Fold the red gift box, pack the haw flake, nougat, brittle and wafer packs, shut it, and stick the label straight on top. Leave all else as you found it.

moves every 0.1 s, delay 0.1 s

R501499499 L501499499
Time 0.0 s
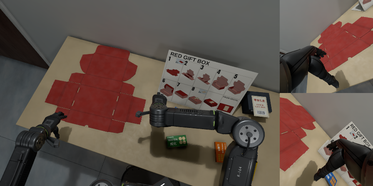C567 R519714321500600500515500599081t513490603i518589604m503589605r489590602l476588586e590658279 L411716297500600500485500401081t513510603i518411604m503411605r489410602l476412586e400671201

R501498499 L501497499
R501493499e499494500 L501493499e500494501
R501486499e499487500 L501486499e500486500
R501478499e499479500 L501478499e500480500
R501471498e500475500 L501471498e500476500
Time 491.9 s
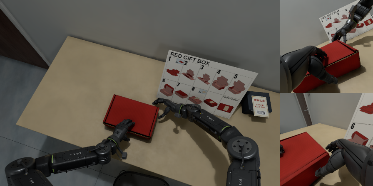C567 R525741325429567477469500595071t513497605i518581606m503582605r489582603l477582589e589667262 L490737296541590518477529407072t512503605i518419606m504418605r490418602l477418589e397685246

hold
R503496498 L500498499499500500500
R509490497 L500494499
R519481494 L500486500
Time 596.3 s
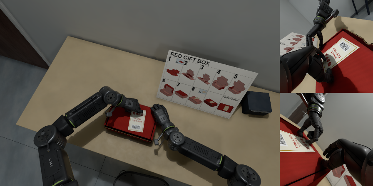C567 R519733321475579556467439572012t512529603i518553605m503553605r490554602l477555592e602703241 L495737321515599498402516515017t514482591i514442592m505463562r492466556l482468550e414692277

Rt503474503 L503493499498500491500
L503493499498500491500t500489496
L503493499499500492500
Lt500490497
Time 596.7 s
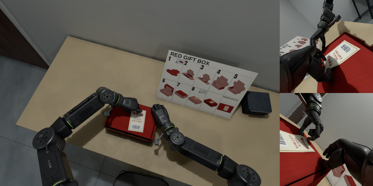C567 R520733321475579556467439572011t512529603i518553605m503553605r490554602l477555592e602703241 L495734321526597496405526515012t514478589i514442592m505463562r492466556l482468550e412693276

Rt503473503 L503499500t500497500
Lt500504502
Lt500506502
Rt501472502
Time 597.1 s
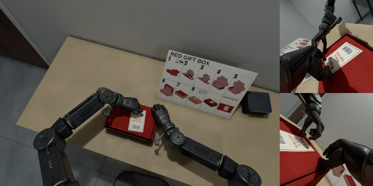C567 R520733321474579556467439572011t513530603i518553605m503553605r490554602l477555592e602703241 L496734321527596496405528515011t514476590i514442592m505463562r492466556l482468550e412693275

Rt501471502 Lt500503501
L499501501500500502500
Rt501470502 L498501501501500507500
L496501502501500511500
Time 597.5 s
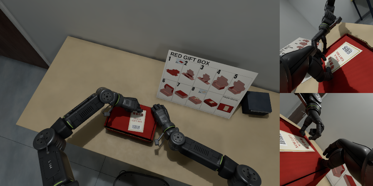C567 R520733321474579556467439572011t513529603i518553605m503553605r490554602l477555592e602703241 L496734321525597496404525515013t514479591i514442592m505463562r492466556l482468550e413693276

L496501502502500514500
Rt501470502 L496502502502500514500
L496503502502500515500
Rt500469502 L496504502502500515500
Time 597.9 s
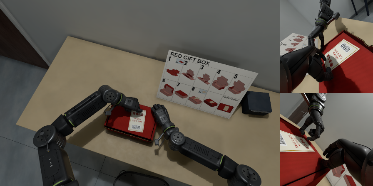C567 R520733321474579556467439572011t513529603i518553605m503553605r490554602l477555592e602703241 L494735322509600499402509515014t514479591i514442592m505463562r492466556l482468550e414690278

L496504502502500515500
L497504502502500512500
Rt500469501
Rt500468501 L499501501
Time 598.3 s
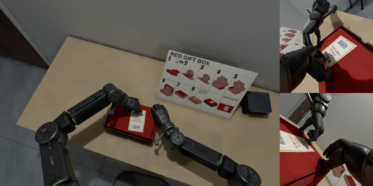C567 R520733321474579556467439572011t513529603i518553605m503553605r490554602l477555592e602703241 L492736322494600501401494515014t514479591i514442592m505463562r492466556l482468550e416688281

hold
hold
Li503505502
Li503509497
Li503510495
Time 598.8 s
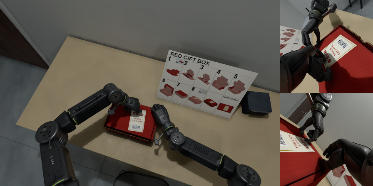C567 R520733321474579556467439572012t512528603i518553605m503553605r490554602l477555592e602703241 L492736322494600501401494515013t514479591i516445593m505463562r492466556l482468550e416688281

Rt501469502 Li502510494
Li501509494
Rt501470502 Li500508493
Li499508493
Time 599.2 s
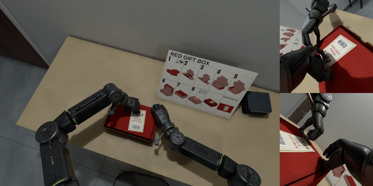C567 R520733321474579556467439572012t512528603i518553605m503553605r490554602l477555592e602703241 L492736322494600501401494515006t514479591i519457585m505463562r492466556l482468550e416688281

Li499507492
Li500506492
Li499506492
Li499505492
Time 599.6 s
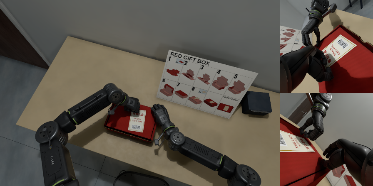C567 R520733321474579556467439572012t512529603i518553605m503553605r490554602l477555592e602703241 L492736322494600501401494515002t514479591i518466575m505463562r492466556l482468550e416688281

Rt501471502 Li499505493
Li499504494
hold
L500503500
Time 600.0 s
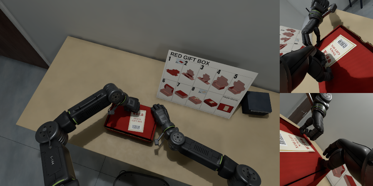C567 R520734321474579556467439572012t512529602i518553605m503553605r490554602l477555592e602703241 L492736322494600501401494515000t514479591i516472567m505463562r492466556l482468550e416688281

Rt501472503 L499507500
L499512500
L499514500
L500514500
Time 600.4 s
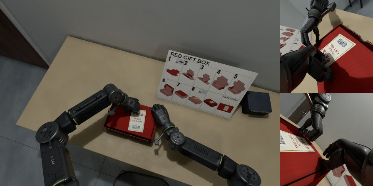C567 R520734321474579556467439572011t512529603i518553605m503553605r490554602l477555592e602703241 L492738322494600501401494515000t515479590i516472566m505463562r492466556l482468550e416689281

Rt501473503 L500513500
R500510501t502473503 L501510500
L501508500
R500511502
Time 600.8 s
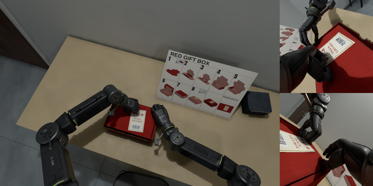C567 R519734320474579556467438572011t512529603i518553605m503553605r490554602l477555592e602703241 L492739322494600502401493515000t514478588i516472566m505463562r492466556l482468550e417689281

hold
hold
Rt503472503
L501509500
hold
hold
Rt503471503 L501508500
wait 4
Rt504470503 L502509500
Rt504470502 L503509500
L505509500
Rt504469502 L506509499
L507509499
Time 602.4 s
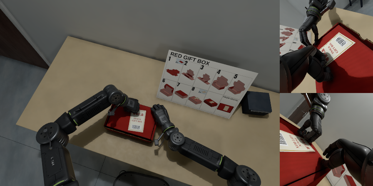C567 R519734320475579556467439572011t512529603i518553605m503553605r490554602l477555592e602703241 L492739322494600502401493515000t514479588i516472566m505463562r492466556l482468550e417689281

L506509499
L506508499
L505508499
L506509499
